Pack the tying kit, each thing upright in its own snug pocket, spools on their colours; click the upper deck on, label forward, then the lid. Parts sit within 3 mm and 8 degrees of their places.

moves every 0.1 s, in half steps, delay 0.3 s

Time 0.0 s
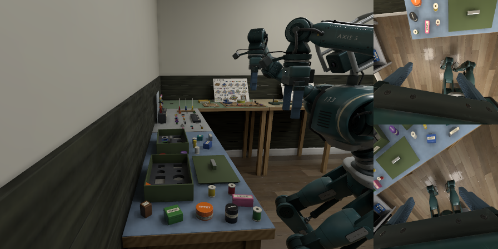C516 R574527490500600499524501597110e614506543 L574535399500600499525501597110e632501355

hold
B502498501
B508494505
B517489510
B526484515
B533479520
B540475524
B546471527
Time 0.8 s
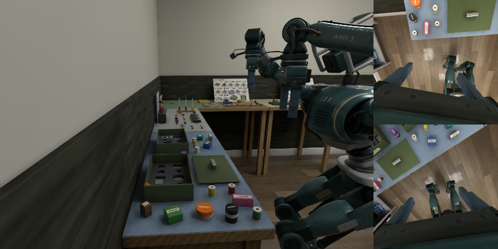C516 R570526492500600499522501598110e610506546 L572535401499600499523501597110e631501357

B550468530
B553466532
B554466533
B555466533
B554466532
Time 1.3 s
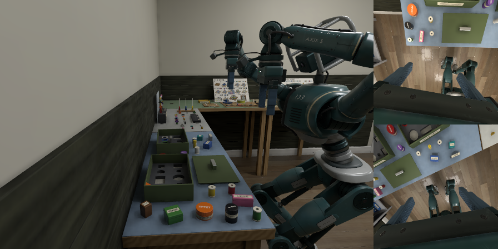C516 R548527501500600499512501599110e585506558 L559535411500600499513501599110e623501372

B552467531
B548470529
B543473526
B537476522
B530481518
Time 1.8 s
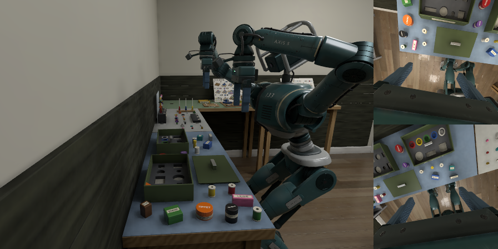C516 R521527510500600499500501600110e550506570 L542535421500600499501501600110e610501391

B522486514
B514491509
hold
hold
hold
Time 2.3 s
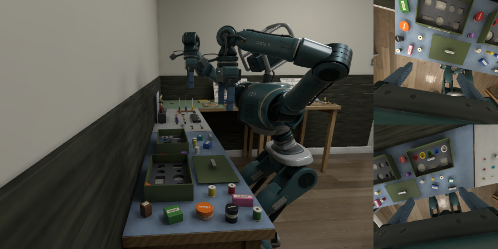C516 R504527513500600499493501600110e527506576 L532535426500600499494501600110e601501401

hold
hold
hold
hold
hold
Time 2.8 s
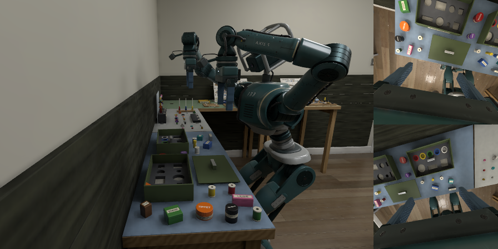C516 R504527513500600499493501600110e525506576 L532535426500600499493501600110e600501402

L501502495
L504504484498498501500
L507506470499496503500e517508494
L511508460499496503500e526510493
L515512451499494503500e530518491
L518518445498494504500e532526487
L520524441500494504500e536530485
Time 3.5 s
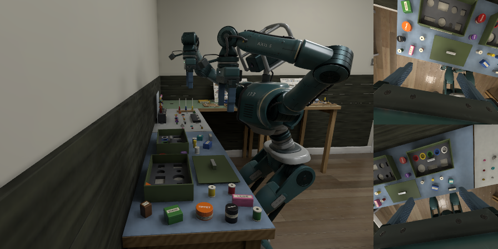C516 R504527513500600499493501600110e525506576 L532536423499600499492501600110e602503401

L523530437499496503500e536534485
L523538437499496503500e533540485
L524544439501498502500e530546484
L522550444
L519556451502504499500e518550484
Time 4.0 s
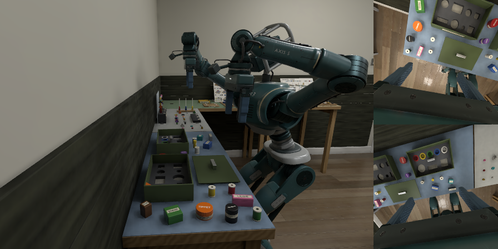C516 R504527513500600499493501600110e525506576 L538541408495600498487501599110e611510398

L513560459501508497500e511550484
L510560466501508497500e508548486
L505558474501510497500e501552486
L500556481501512497500e494548487
L494554487498514497500e491542489
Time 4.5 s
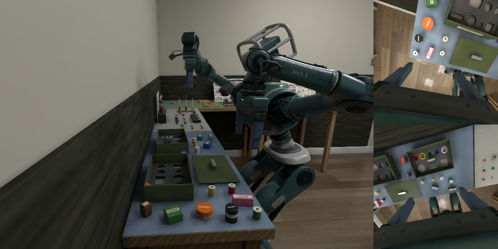C516 R504527513500600499493501600110e525506576 L543555393495600501488499599110e617523393

L492546491498514497500e488534491
L490540495498514497500e486530492
L491532496498512497500e484526493
L493526500497510499500e488520496
L493520500497508499500e493514497
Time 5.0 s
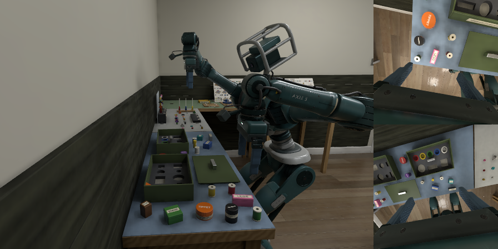C516 R504527513500600499493501600110e525506576 L543570388498600502499498600110e616535390

L494514501499506498500e493512497
L496508500499504498500
L500502500
L500500500500500500500
hold
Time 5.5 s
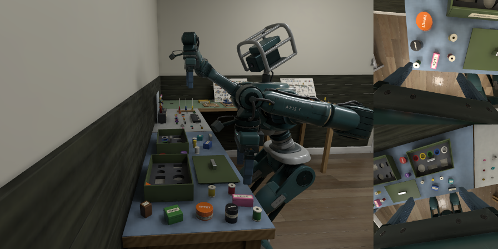C516 R504527513500600499493501600110e525506576 L541577387500600500508500600110e613540389

L500500500
R500500507 L501504502500500500460
R501500532e507488535 L502522499500500500460
R502500562e517476567 L502542499500500500460
R504498587e531470589 L503552501498500501460
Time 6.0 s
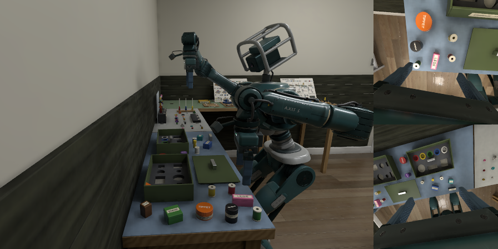C516 R504527513500600499493501600110e525506576 L541577387500600500509500600110e613541389

R504498598e540468597 L503552501499500503460
R504498603e548470595 L500540500501500502460
R506498602e555474586 L500524500500500500462
R506500602e552488581 L500512500
R504500603e542502577
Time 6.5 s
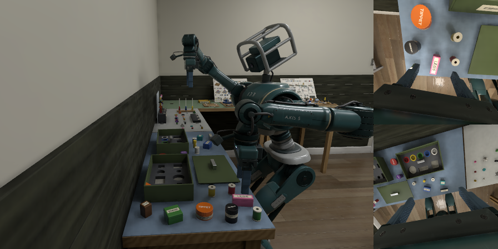C516 R504527530500600499493501600110e531500594 L541588387500600500509501600073e616540390

R504500603e544504572
R503498601e547508565
R506498602e550508559
R504498603e544516557
R504498603e536524555
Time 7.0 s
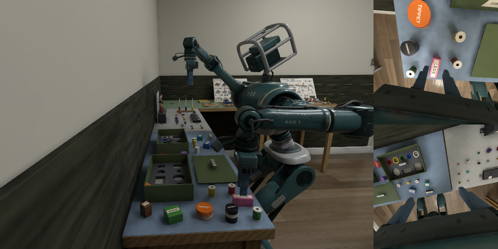C516 R505527558500600499493501600110e544498617 L541591387500600500509501600035e616539390

R503500601e531532551
R504500596e530530542
R504500587e532520534
R502498564e529506520
R502498538e521500511
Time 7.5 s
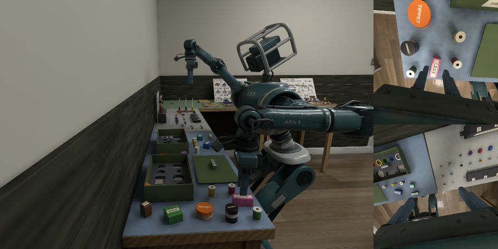C516 R506527585500600499493501600110e555504633 L541591387499600500509501600035e616539390

R500500516
hold
hold
R500500500
L500504500
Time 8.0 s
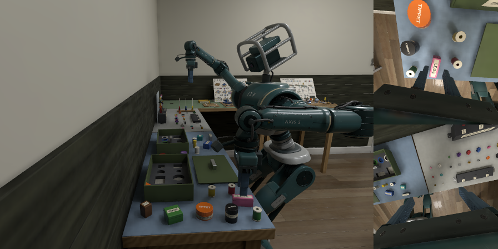C516 R507527600500600499493501600110e561506638 L541591387500600499509501600035e616539390

L501524497500498500500
L504540495
L504538495
L502526499
L500514500
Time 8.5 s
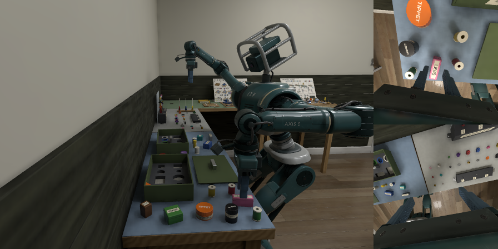C516 R507527600500600499493501600110e561506638 L542595387500600499508501600035e616539390

L500506500500500500475
hold
hold
hold
hold
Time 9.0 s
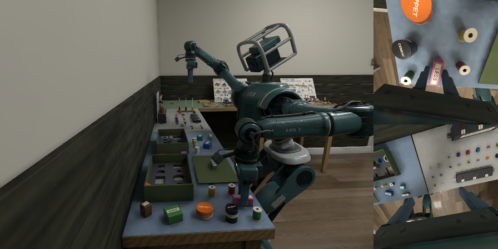C516 R507527600500600499493501600110e561506638 L542600386500600499508501600027e616539390

hold
L499492503
L495468508500502500500
L492446521500506500500
L478440556500518500500
L464448587500528500500
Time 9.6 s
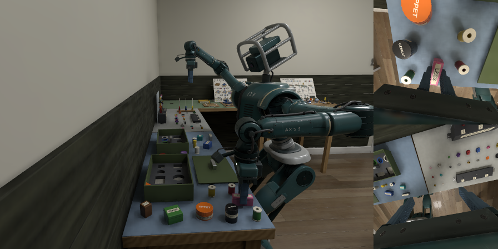C516 R507527600500600499493501600110e561506638 L542598387500600499508501600021e616539390

L457468606500534500500
L457484613500538500500
L453490615500538500500
L453490615500536500500
L453492615502536499500
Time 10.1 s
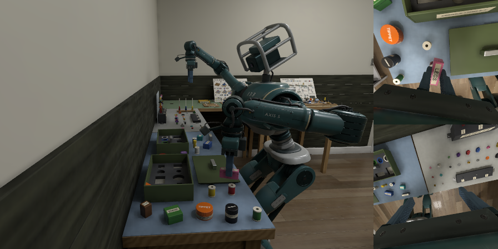C516 R507527600500600499493501600110e561506638 L533586407499600499530501595021e607543388

L455492614500538500500e381526528
L455492614500538500500e381516540
L455492614500536500500e389500544
L455494614503536501500e397476551
L455492614501538502500e405456556
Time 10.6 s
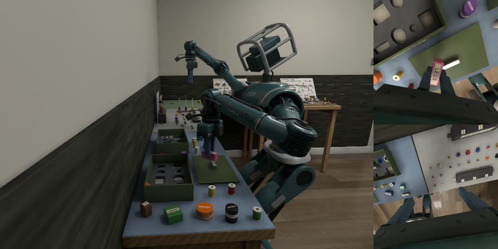C516 R507527600500600499493501600110e561506638 L520583437499600499561501579021e577552391

Re500496500 L455490614500538500500e410454567
L454492612500536500500e413472576
L453492615501536502500e418484588
L455492614501538502500e429476590
L454492612501538502500e440468593
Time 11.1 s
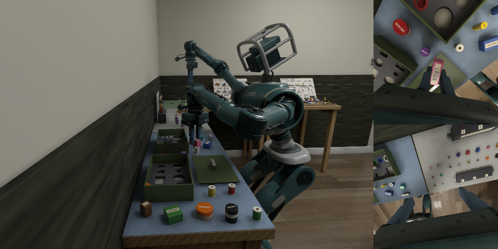C516 R507527600500600499493501600110e561506638 L507581468500600499585501553021e548546406

L454494612503536501500e445478602
L458498600502532499500e457490594
L465504585500528500500
L478512556501518502500
L487516529501508502500
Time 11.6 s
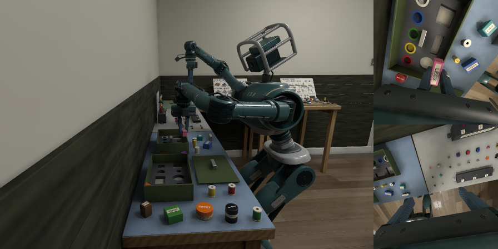C516 R507527600500600499493501600110e561506638 L494580499500600500598500522021e529539431

L494512509503504501500
hold
hold
hold
hold
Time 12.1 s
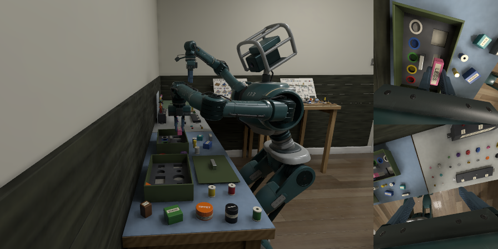C516 R507527600500600499493501600110e561506638 L490582509500600500600500510021e524540444

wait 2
L500508496500498500500
L500516493
L499530494
L499538498
L500536500
L502528499
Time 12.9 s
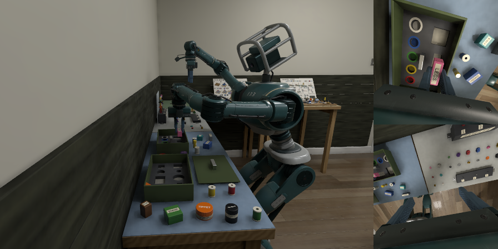C516 R507527600500600499493501600110e561506638 L490584508499600500599501511021e524541443

L500522500
L500516500
L500512500
L500510500
L500508500
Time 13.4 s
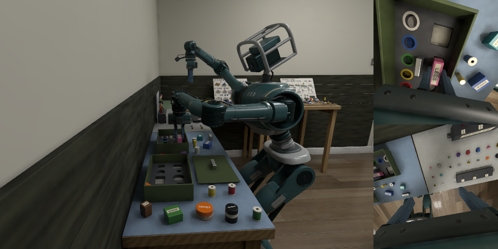C516 R507527600500600499493501600110e561506638 L490593508499600500599500511021e524545442

hold
hold
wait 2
L500506500
L500512500500500500514
L500510500500500500504
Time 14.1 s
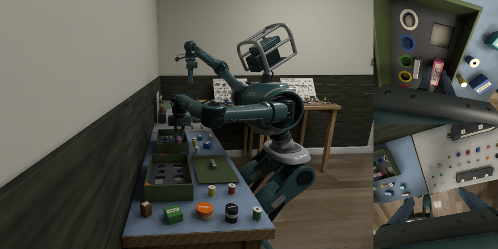C516 R507527600500600499493501600110e561506638 L490595508500600500599500511021e524547442

L500500500
L500476500
L503450501e499470503
L512438500500504500500e502460499
L527440498500512500522e505468490
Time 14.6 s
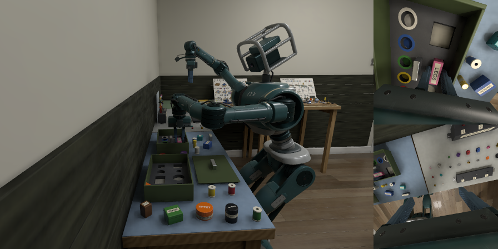C516 R507527600500600499493501600110e561506638 L490596508500600500599500511025e524548442

L551462495500522500500
L570486495500528500500
L580502496499532498500
L580508493499534498500
L583512494499534498500
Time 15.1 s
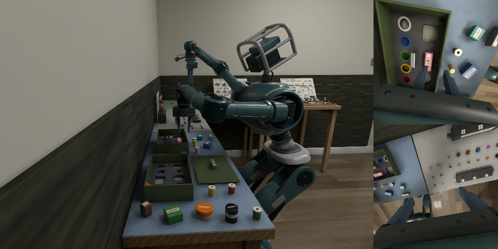C516 R507527600500600499493501600110e561506638 L498583507499600500600501499043e525540440

L581514495499534498500
L572520496499530498500e504508488
L561530496501524497500e504510488
L537532496501516497500
L515526498
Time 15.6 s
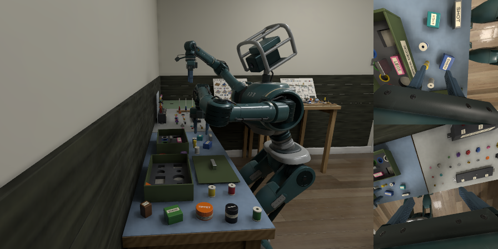C516 R507527600500600499493501600110e561506638 L520585507499600500595501468047e527543434

L503514501
hold
hold
hold
hold
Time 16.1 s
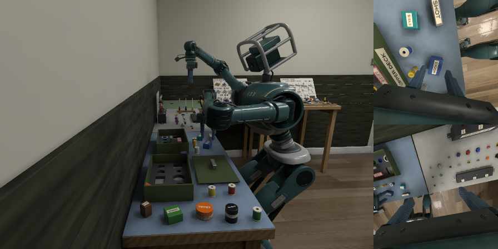C516 R507527600500600499493501600110e561506638 L526591506500600500591500460047e528545432

L498522501501498502500
L497542502501496502500
L498542501
L500528500
L500516500
L500504500500500500476
L500500500
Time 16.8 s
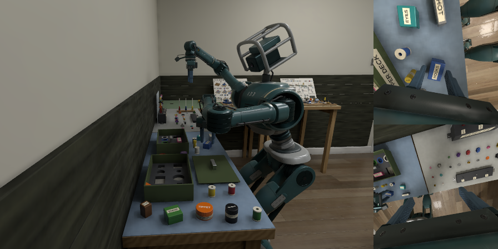C516 R507527600500600499493501600110e561506638 L526598506499600500592501461047e528549432

hold
hold
L499496498
L496474493
L490450483500498500500
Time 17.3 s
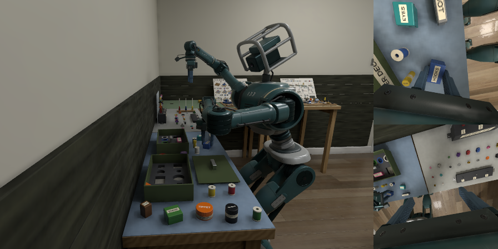C516 R507527600500600499493501600110e561506638 L526600506499600500592501461033e528550432

L474440453500492500500
L455444422500488500500
L445458402500486500500
L442474397497484499500
L440484394498484501500
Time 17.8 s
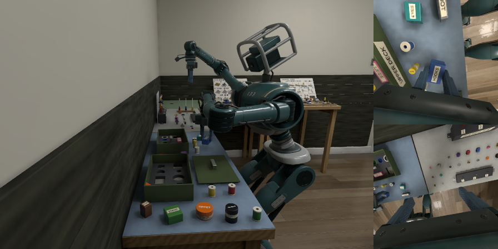C516 R507527600500600499493501600110e561506638 L523591501499600500593501464033e530546428

L439488392498484501500
L439488392500484500500e548496452
L439488392500484500500e539494464
L440486394498484501500e531492474
L439488392498482501500
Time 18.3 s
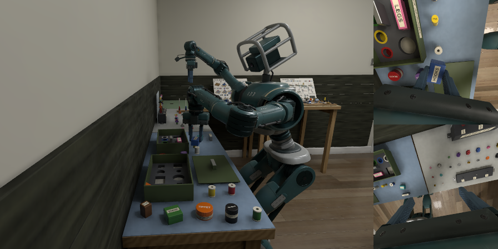C516 R507527600500600499493501600110e561506638 L508584473500600500597501477033e544545410

L439488392498484501500
L439488392498484501500
L440488394499484503500
L438492395499484503500
L444502405498486501500
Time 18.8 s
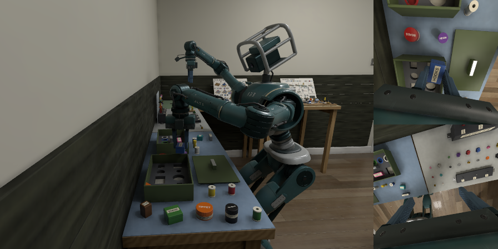C516 R507527600500600499493501600110e561506638 L492580443500600501600500492033e552543403

L453512423498488501500
L472518454498492501500
L485522479e499500503
hold
L498504501
